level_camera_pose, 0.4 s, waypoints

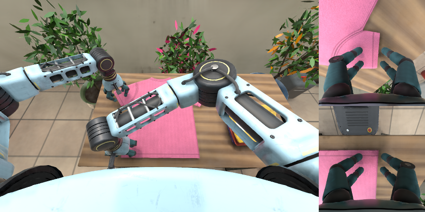R -144 532 95, 0 100 0, -100 0 0, 40, tips 19 -28 131, 19 28 131, -19 28 131, -19 -28 131. L -209 534 371, 0 100 0, -85 0 -53, 40, tips 19 28 131, 19 -28 131, -19 -28 131, -19 28 131. Base. Head 0 60. Camera 567, 0 87 49, 100 0 0
R464633274500600500400500500040t500500500i500500500m500500500r500500500 L448633343500600500415500447040t500500500i500500500m500500500r500500500 B500500500 E500500

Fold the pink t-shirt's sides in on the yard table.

R464638274500600500400500500040i500499500m500499500r500501500 L448638343500600501415500448040
